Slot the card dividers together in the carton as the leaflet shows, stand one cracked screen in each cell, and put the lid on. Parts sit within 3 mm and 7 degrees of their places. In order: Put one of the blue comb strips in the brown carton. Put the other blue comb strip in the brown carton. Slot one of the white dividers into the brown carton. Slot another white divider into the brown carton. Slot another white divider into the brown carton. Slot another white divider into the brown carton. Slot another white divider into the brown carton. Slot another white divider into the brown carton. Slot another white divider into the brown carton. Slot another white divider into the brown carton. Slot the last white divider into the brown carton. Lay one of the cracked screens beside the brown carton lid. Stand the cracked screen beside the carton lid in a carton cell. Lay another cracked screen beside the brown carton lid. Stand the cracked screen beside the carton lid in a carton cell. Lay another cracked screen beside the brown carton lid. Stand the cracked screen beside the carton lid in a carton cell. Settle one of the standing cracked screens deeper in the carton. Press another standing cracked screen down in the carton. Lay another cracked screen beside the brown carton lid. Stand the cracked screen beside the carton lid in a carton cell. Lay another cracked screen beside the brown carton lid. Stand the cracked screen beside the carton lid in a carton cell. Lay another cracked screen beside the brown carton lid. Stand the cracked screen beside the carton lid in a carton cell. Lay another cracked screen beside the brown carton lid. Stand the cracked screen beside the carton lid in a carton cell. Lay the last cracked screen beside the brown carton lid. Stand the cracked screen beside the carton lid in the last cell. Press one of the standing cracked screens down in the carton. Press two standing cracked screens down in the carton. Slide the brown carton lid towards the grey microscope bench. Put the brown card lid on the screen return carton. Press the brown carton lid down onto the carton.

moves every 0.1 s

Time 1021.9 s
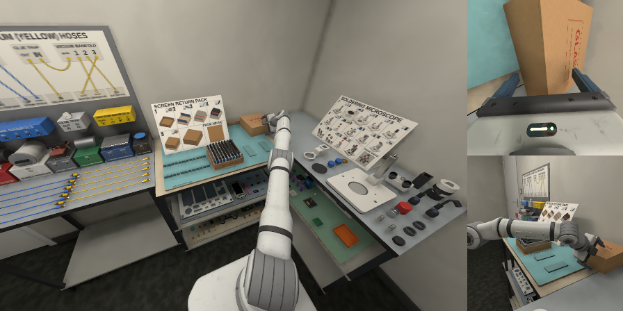C540 R554642503469565569473424559110e548609372 E478540

R502499495 B505500500
R503500492 B508500500
R504499489 B510500500
R505500487 B513500500
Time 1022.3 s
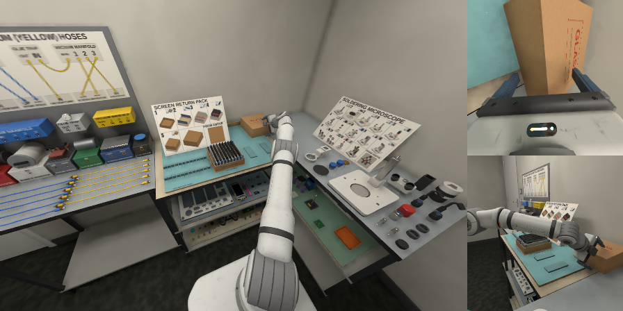C540 R555642499469565569473424559110e549595370 E478540

R505499486 B514500500
R505500487 B514500500
R505499487 B513500500
R505500489 B512500500
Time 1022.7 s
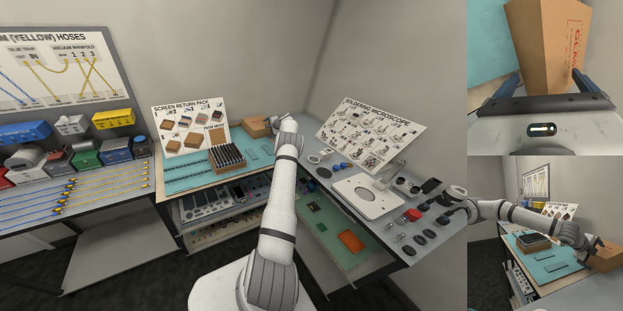C540 R557642494469565569473424559110e550585367 E478540

R503500492 B510500500
R502500495 B506500500
hold
hold
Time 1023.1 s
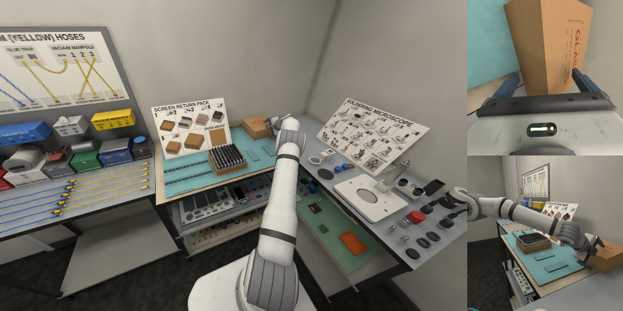C540 R558642492469565569473424559110e550582365 E478540

hold
hold
hold
R500500500499500500500
R500501501498500499500
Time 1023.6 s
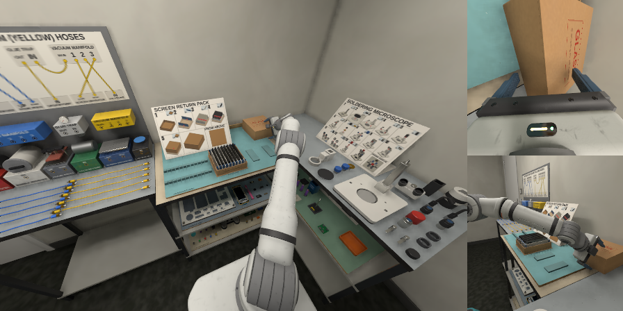C540 R558642492469566569473425560110e550582366 E478540

R499501502497500499500
R499502502496500499500
R500501502496500498500
R500502501496500498500
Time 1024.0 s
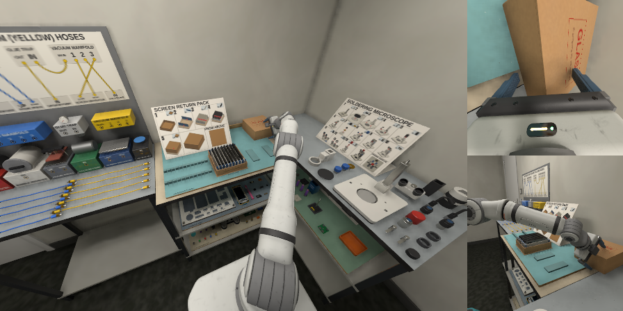C540 R558643493471570565471429564110e549585367 E478540

R500501501
R500501501
hold
R499501501
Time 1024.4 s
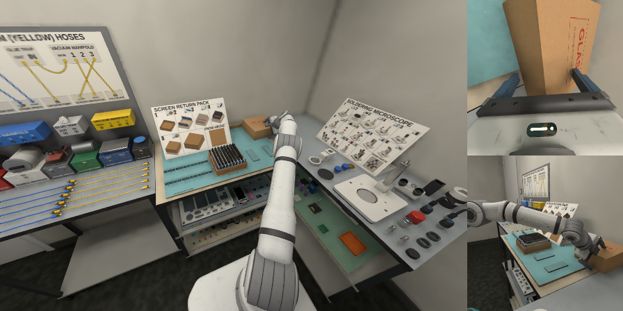C540 R558643493471571564471430565110e549587368 E478540

R499501501
hold
R500501500
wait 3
R500501501
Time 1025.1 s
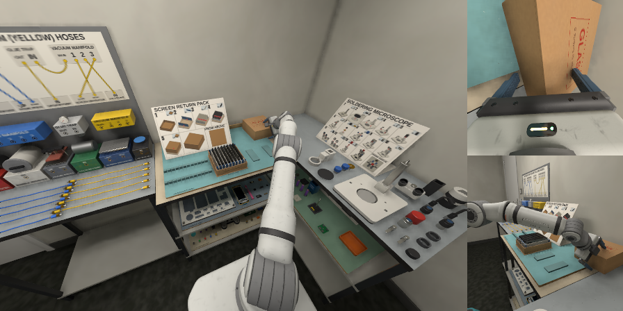C540 R558644494471571564471430565110e549588368 E478540

R499501502
hold
R499501503
R499501503
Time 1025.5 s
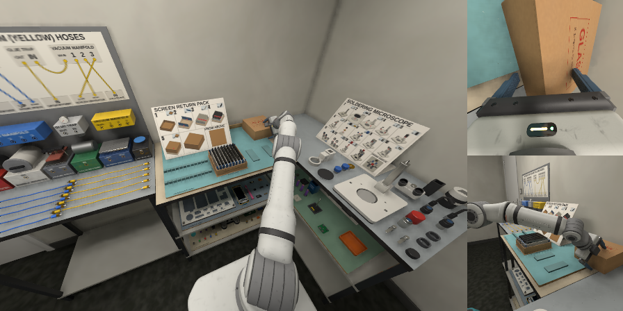C540 R557644494471571564471430565110e549589369 E478540

R499501503
R498501503
R498501503
R499501503
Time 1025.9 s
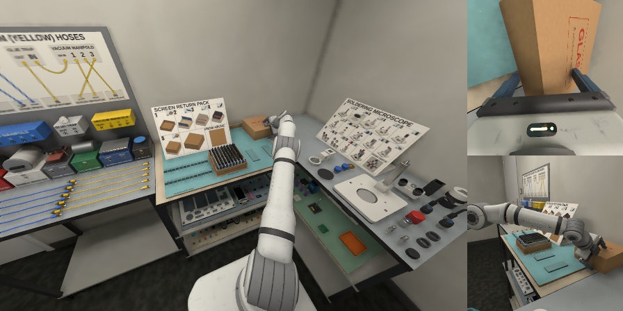C540 R557644495471571564471430565110e549590369 E478540

R499501503
hold
hold
R499501502
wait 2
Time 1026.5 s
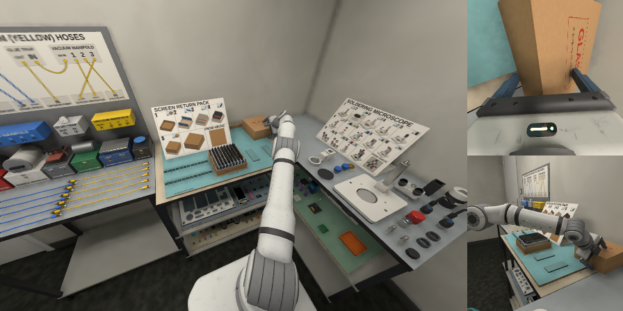C540 R557644495471572564471430565110e549592369 E478540

R499501502
R499501503
hold
R498501503
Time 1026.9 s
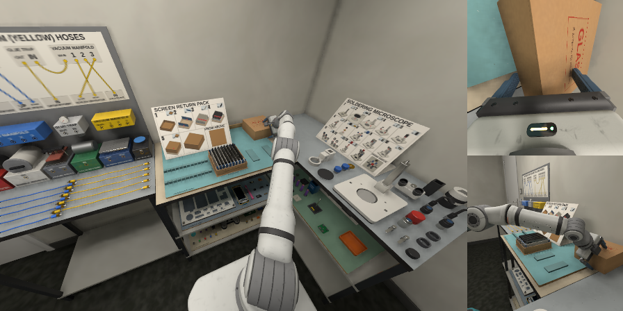C540 R557644495471572563471430566110e549592370 E478540

R498500504
hold
hold
R500499501
R500498501
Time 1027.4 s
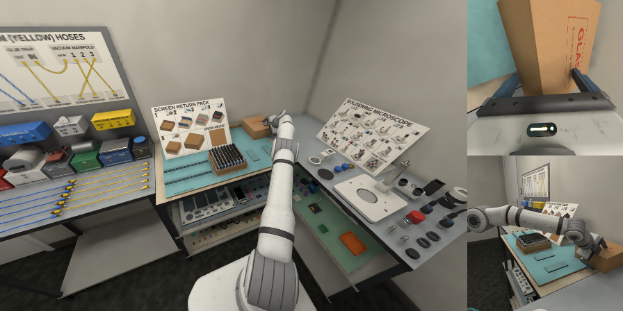C540 R557644496471571564471430565110e549593370 E478540

hold
R500497501
hold
R500498500
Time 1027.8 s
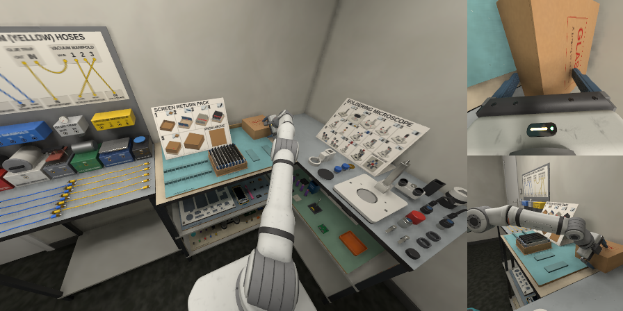C540 R556643496471571564471430565110e549594370 E478540

R500498500
hold
hold
hold
R500499499
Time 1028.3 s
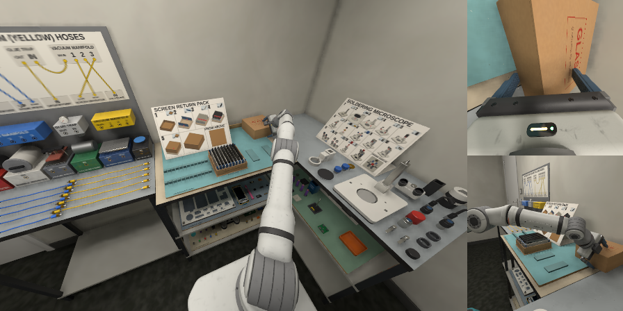C540 R556643496471571564471430565110e549594370 E478540

R500498499501500501500
R500497499503500501500
R500497499504500502500
R500496499505500502500
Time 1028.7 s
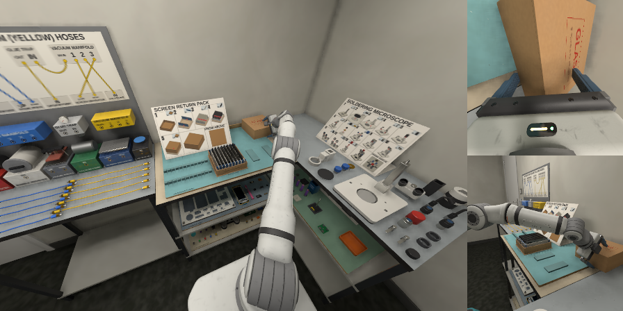C540 R556642496470569566472428563110e549590369 E478540

R501497499505500503500
R501496498506500503500
R501496497506500503500
R502495498507500503500
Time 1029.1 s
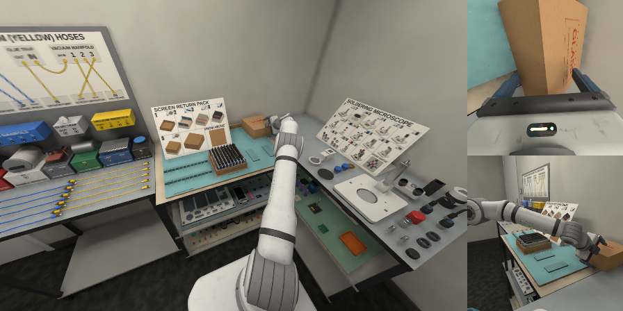C540 R557641496467561572475421556110e550585367 E478540

R502496498507500503500
R502497497506500503500
R500496497506500503500
R501497497507500503500
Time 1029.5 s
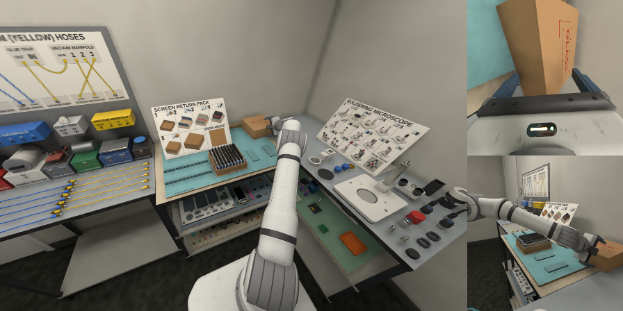C540 R557639495465553577479415549110e551581365 E478540

R501498497507500503500
R501497497506499503500
R501497497506499503500
R502498497507500503500
